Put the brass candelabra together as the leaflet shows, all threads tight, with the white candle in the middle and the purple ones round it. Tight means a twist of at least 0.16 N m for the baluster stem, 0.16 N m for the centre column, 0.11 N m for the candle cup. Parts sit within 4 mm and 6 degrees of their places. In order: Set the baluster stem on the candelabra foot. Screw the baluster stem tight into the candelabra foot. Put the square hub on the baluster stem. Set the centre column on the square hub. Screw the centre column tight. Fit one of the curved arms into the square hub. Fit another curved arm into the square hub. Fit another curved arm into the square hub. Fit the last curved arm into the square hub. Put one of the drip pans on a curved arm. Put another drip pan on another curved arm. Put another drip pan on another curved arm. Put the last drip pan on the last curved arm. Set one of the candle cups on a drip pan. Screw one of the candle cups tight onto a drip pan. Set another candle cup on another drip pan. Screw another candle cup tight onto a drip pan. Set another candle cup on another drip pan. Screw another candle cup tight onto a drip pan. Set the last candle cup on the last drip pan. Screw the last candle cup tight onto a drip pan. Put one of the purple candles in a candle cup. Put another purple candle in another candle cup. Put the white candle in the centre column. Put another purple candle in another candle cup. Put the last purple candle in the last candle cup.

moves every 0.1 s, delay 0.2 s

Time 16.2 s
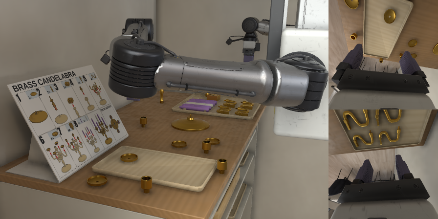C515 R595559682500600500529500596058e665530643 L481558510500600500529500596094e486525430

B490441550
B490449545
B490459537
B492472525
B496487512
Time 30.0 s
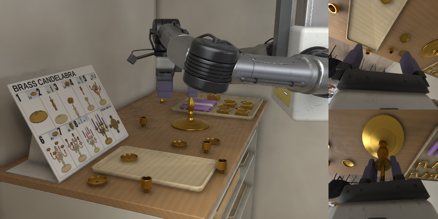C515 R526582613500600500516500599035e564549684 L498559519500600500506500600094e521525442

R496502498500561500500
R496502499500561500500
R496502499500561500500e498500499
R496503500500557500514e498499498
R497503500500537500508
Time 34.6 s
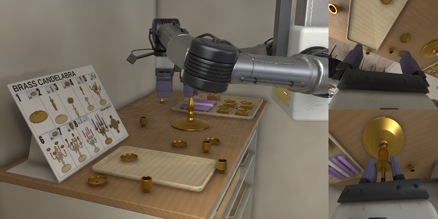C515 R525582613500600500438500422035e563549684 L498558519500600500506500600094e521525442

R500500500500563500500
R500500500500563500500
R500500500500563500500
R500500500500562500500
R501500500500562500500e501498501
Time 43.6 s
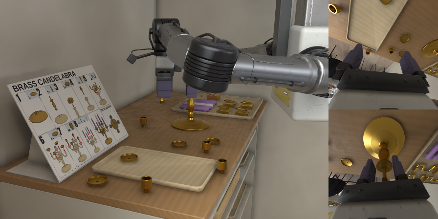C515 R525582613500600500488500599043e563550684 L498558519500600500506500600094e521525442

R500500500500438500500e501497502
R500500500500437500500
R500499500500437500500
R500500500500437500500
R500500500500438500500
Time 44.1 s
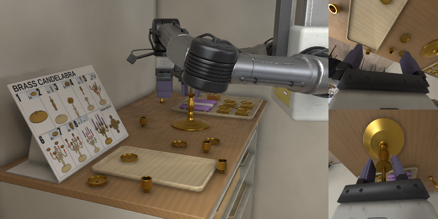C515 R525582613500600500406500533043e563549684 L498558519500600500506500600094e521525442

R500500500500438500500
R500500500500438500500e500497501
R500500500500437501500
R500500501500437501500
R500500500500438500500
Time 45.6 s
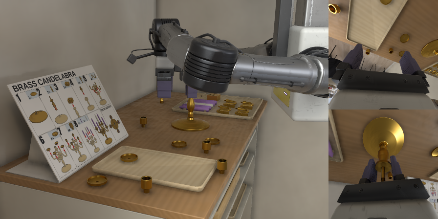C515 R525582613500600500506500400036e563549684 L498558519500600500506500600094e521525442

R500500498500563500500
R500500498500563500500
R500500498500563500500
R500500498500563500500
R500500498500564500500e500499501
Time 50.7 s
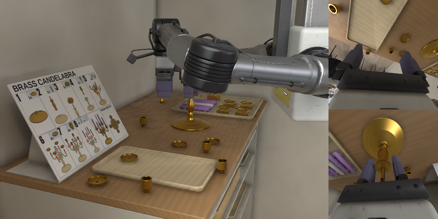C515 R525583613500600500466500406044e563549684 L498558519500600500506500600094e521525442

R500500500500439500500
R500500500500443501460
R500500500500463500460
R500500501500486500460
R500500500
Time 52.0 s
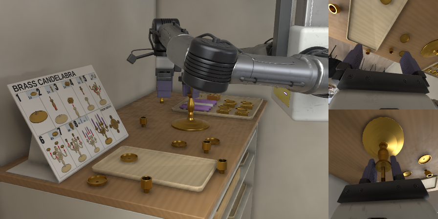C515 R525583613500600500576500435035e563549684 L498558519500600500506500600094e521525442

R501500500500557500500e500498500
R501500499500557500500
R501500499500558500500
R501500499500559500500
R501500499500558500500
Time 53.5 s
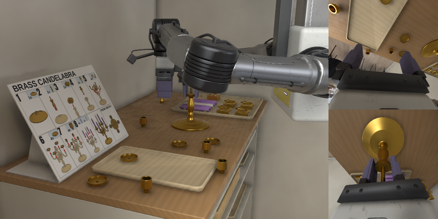C515 R525583613500600500408500539035e564549684 L498558519500600500506500600094e521525442

R500500499500558500500
R500500499500558500500
R500500499500558500500
R500500499500558500500
R500500499500556500500e500497501
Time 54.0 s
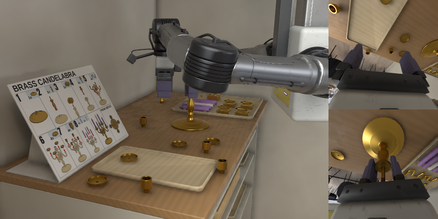C515 R525583613500600500487500599035e564550684 L498558519500600500506500600094e521525442

R500500500500548500500
R500500500500539500500
R500500500500535500500
R500500500500534500500
R500500500500534500500
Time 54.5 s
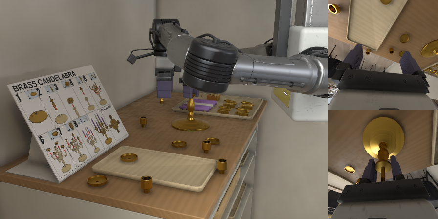C515 R525583613500600500569500572035e564550684 L498558519500600500506500600094e521525442

R500500500500532500500
R500500500500521500500
R500500500500509500500
R500500500500503500500
hold
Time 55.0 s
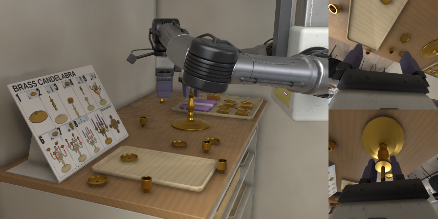C515 R525583613500600500596500529035e563551684 L498558519500600500506500600094e521525442

R500500500500502500515
R500500500500502500509
hold
hold
hold
hold
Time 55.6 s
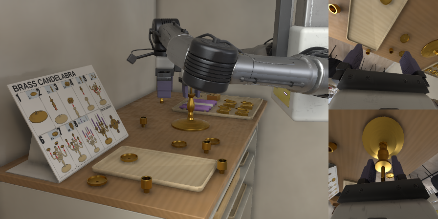C515 R525583613500600500596500527044e563551684 L498558519500600500506500600094e521525442

hold
hold
R500484500500500500524
R501468502
R504458514500498500500
R509461528500495500500
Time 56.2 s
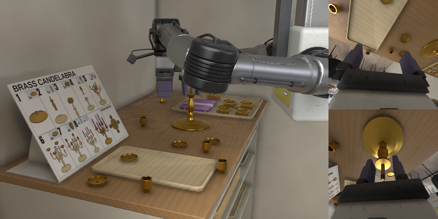C515 R525579613500600500596500526044e563550684 L498558519500600500506500600094e521525442

R516476544500491500500
R520493554500487500500
R522505559500485499500
R522510560500485500500
R521512560500485500500
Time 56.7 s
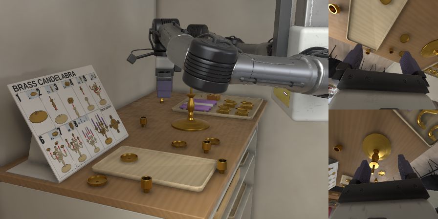C515 R532566633500600500591500541068e579542692 L498558519500600500506500600094e521525442

R521512559501485500500
R521513559501484500500
R521514559500484500500
R521514559500485500500e546486494
R521513558501485500500e540489493
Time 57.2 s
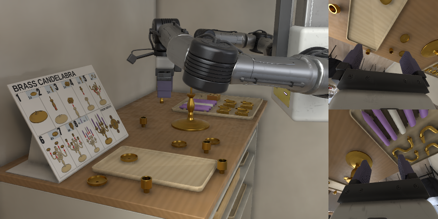C515 R543573664500600500577500564068e614535697 L498558519500600500506500600094e521525442

R521514558501485500500e533493493
R521515558500485500500
R520516558500485500500
R520519558501485500500
R519523556501487500500
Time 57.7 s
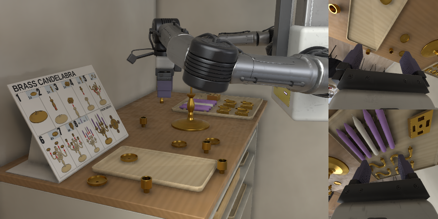C515 R554580694500600499557501582068e634529694 L498558519500600500506500600094e521525442

R518527552501491500500
R513532539500495500500
R508534525
R503529512
R501520503e498506501
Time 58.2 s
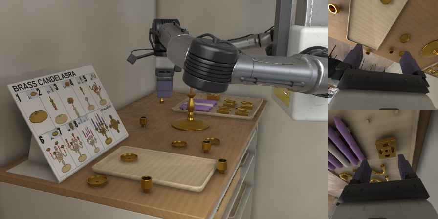C515 R563594720500600499543500591068e638527693 L498558519500600500506500600094e521525442

R499510500
hold
R499500500
hold
hold
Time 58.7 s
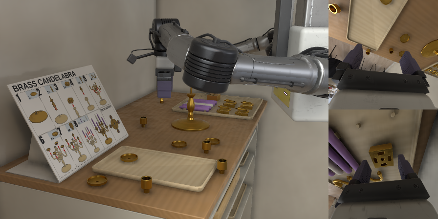C515 R564601722500600500543500591068e636530693 L498558519500600500506500600094e521525442

hold
R500512499
R499523498501500501500
R499525498
R500519499
R500510501
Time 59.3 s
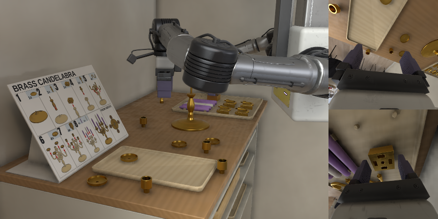C515 R563606722500600500542500591068e634530694 L498558519500600500506500600094e521525442

hold
R500500500
R500500499500500500460
R500500500500500500460
R500500500500500500460
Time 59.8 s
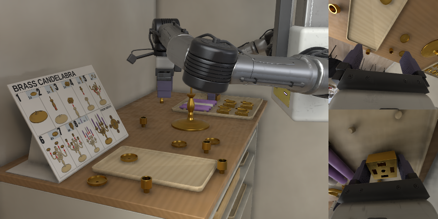C515 R563611721499600501543500591068e633531694 L498558519500600500506500600094e521525442

R500500500500500500460
R500500500500500500460
R500500500500500500490
R500500500500500500490
R500500500500500500490
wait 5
R499484497500498500500
R497469491500495500500
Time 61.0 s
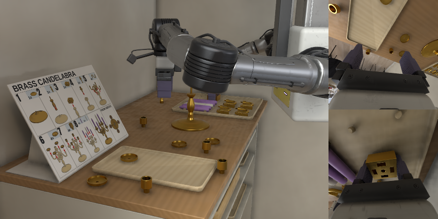C515 R563611721499600501543500590056e633531694 L498558519500600500506500600094e521525442

R490464475500484500500
R484469458500472500500
R480477447500463500500
R480484446500458499500e492505503
R480486446499456499500e488508504
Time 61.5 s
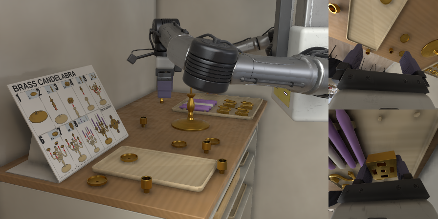C515 R560599711499600501522499598056e636528693 L498558519500600500506500600094e521525442

R479485446499456500500
R481485446499457500500
R480482445500457500500
R480480445500456500500
R480479446500456500500
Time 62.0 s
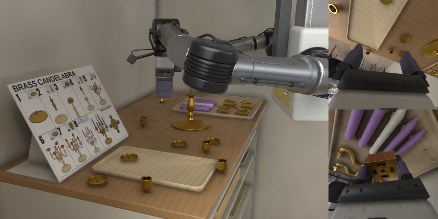C515 R550591683500600500448500585056e630531695 L498558519500600500506500600094e521525442

R480477447499456500500
R480476448499457500500
R480474449500457500500
R481472449500457500500e442510496
R481471449500457500500e440506492
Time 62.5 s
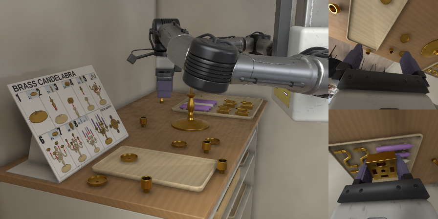C515 R540580655500600500403500523056e610537697 L498558519500600500506500600094e521525442

R482471450500458500500e437501486
R481471449500464500500
R481472448499472500500
R483484453499483500500
R486500463e461496479
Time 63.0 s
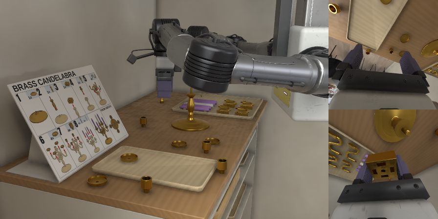C515 R530566628500600501413500450056e578540692 L498558519500600500506500600094e521525442

R492511480500499500500e482495490
R497512494e496498497
R500508501e502501501
hold
hold
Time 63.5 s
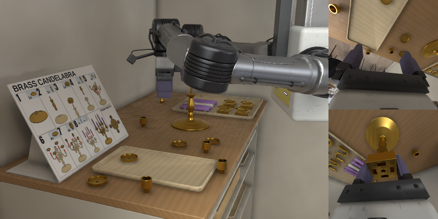C515 R524566613500600500422500437056e561539683 L498559519500600500506500600094e521526442

hold
hold
R500501501
R500503502
R500504502
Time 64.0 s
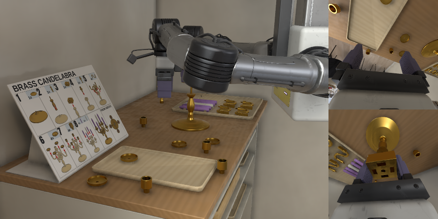C515 R525567613500600500422500438056e561539683 L498558519500600500506500600094e521525442

R500503501
R500503500
R500502500
R500501500
hold
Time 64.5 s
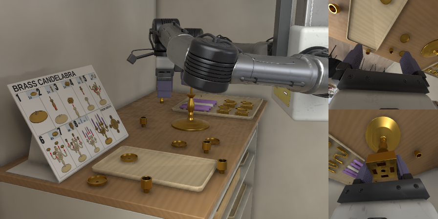C515 R525569613500600500422500438056e562540684 L498558519500600500506500600094e521525442

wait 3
R500500500
R500502500
R500504500
R500504501
hold
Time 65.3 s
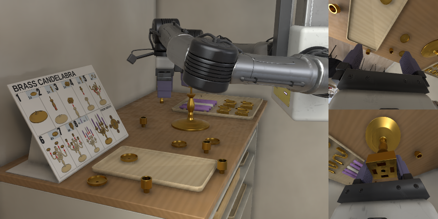C515 R525571613500600500422500438056e562541684 L498558519500600500506500600094e521525442

hold
R499499501
R499497500
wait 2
R500500500
R500502500
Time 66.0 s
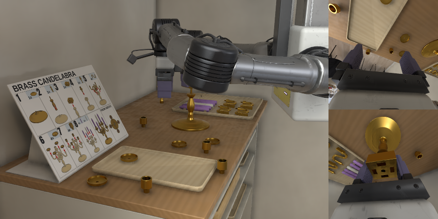C515 R525571613500600500422500438056e562541684 L498558519500600500506500600094e521525442

R499502500
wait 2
R500499501
R500497501
R500497501
hold
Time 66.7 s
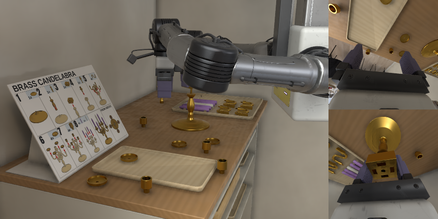C515 R525571613500600500422500438056e562541684 L498558519500600500506500600094e521525442

R500500501
R500502500
R500502500
hold
hold
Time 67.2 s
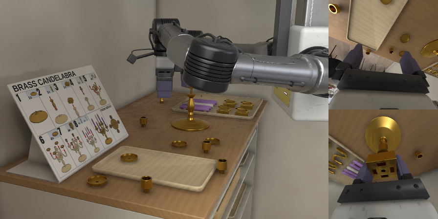C515 R525571613500600500422500438056e563541684 L498558519500600500506500600094e521525442

R500499500
R500497500
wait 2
R500500500
R500502500
R500502500
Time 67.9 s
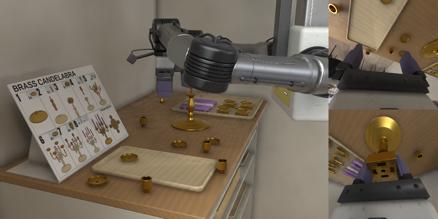C515 R525571613500600500422500438056e562541684 L498558519500600500506500600094e521525442

hold
hold
hold
R500504500
R500509500
R500512500
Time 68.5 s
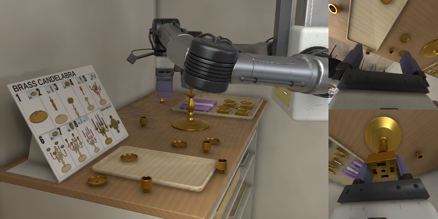C515 R525572613500600500422500438056e563542684 L498558519500600500506500600094e521525442

R500511501
R499508501
R500505500
R500501500
hold
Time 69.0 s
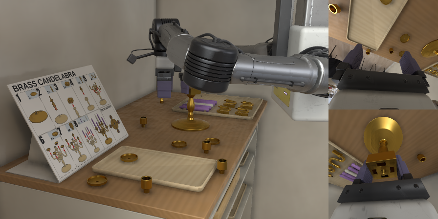C515 R525578613500600500422500438056e563544685 L498558519500600500506500600094e521525442

hold
R500502500500500500514
R500502500500500500509
hold
hold
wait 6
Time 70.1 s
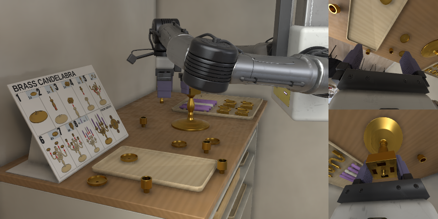C515 R525578613500600499422500438056e563545685 L498558519500600500506500600094e521525442

hold
hold
R500484501
R499469505
R492471523
R485485544500500500483
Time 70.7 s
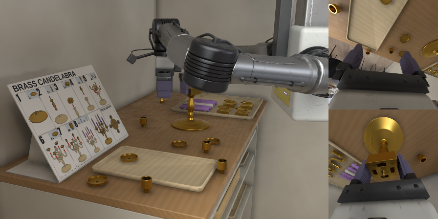C515 R525577614500600500422500438065e563544685 L498558519500600500506500600094e521525442

R482500557
R482510560e534498515
R481513560
R480512561
R480510562
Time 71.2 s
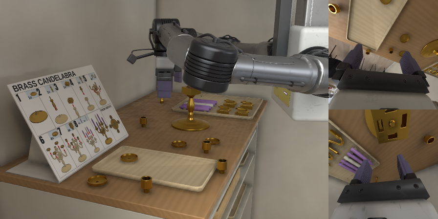C515 R518571635500600499422500438065e576541691 L498558519500600500506500600094e521525442

R480507563
R480502562
R479499562
R479496562
R479494562e489496497
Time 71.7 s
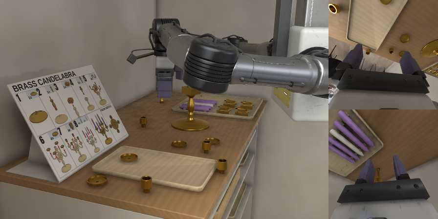C515 R508574667500600499422500438048e584541693 L498558519500600500506500600094e521525442

R480492561e484495495
R480494559e479495493
R484505549
R488517536
R494521519
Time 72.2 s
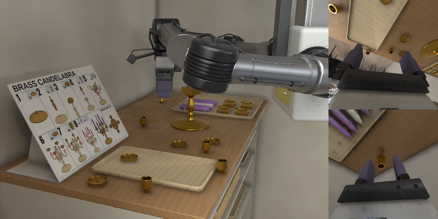C515 R497571699500600499422499438048e577539691 L498558519500600500506500600094e521525442

R497518506
R499510500
R499504500501500500500
hold
hold
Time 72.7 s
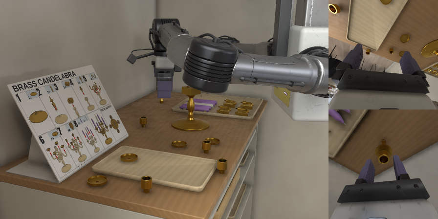C515 R494579708500600499422500438048e573541690 L498558519500600500506500600094e521525442

hold
R499512499
R499523499
R499526499
R500520500
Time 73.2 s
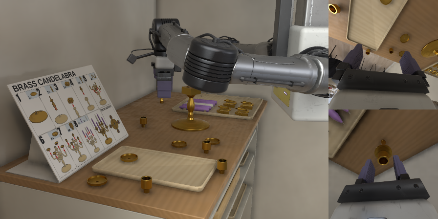C515 R494582708500600500422500438048e573542690 L498558519500600500506500600094e521525442

R500511501
hold
hold
R500500500500500500460
R500500500500500500460
R500500500500500500460
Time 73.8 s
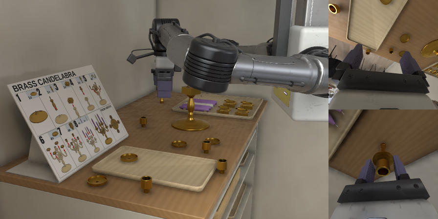C515 R494589708500600500422500438048e573545689 L498558519500600500506500600094e521525442

hold
R500500500500500500460
R500500500500500500464
hold
hold
hold
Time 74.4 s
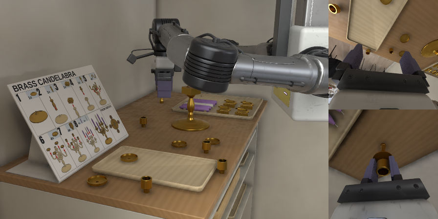C515 R494589708500600500422500438029e573545689 L498558519500600500506500600094e521525442

hold
R501483497500499500500
R503467490500496500500
R508461472500486500500
R514468453500476500500
R519476440500468500500
R521481437499465500500e515493506
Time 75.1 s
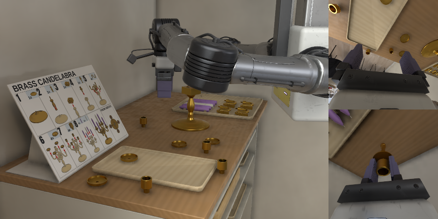C515 R495579703500600500427500431029e576542691 L498558519500600500506500600094e521525442

R520481437499464499500e509493503
R520478438499464499500e503494501
R519475438499465499500e496494500
R519473439499465500500
R519470440500464500500
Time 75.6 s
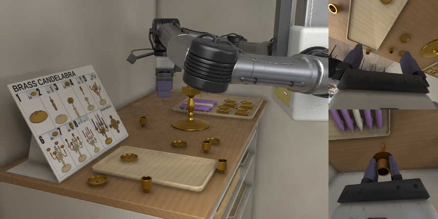C515 R506568672500600501480500402029e583539693 L498558519500600500506500600094e521525442

R518468442500464500500
R517466443499464499500
R517464443499465499500e469485486
R518463443500468500500e470476485
R518465445500474500500e469474482
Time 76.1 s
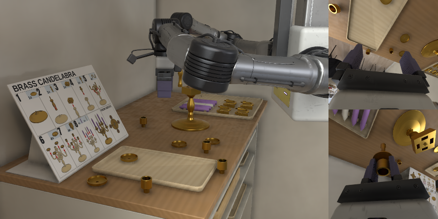C515 R515553641500600500542500409029e574535690 L498558519500600500506500600094e521525442

R516479451500483499500e471481482
R512495460499492499500e477491485
R507507476
R503512490
R501509499
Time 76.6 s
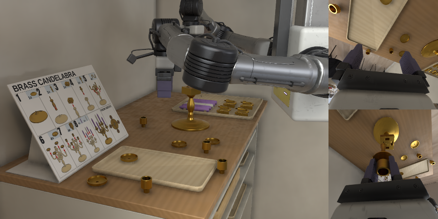C515 R524540616500600500573500431029e560526682 L498558519500600500506500600094e521525442

R500503500
hold
hold
hold
R499502501
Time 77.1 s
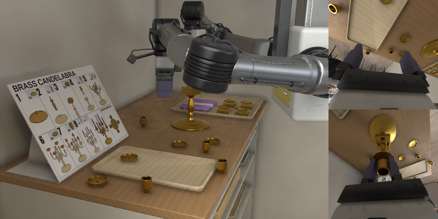C515 R525544613500600500573500432029e559527681 L498558519500600500506500600094e521525442

R499505501
R499505500
R500504500
R500503500
R500503500
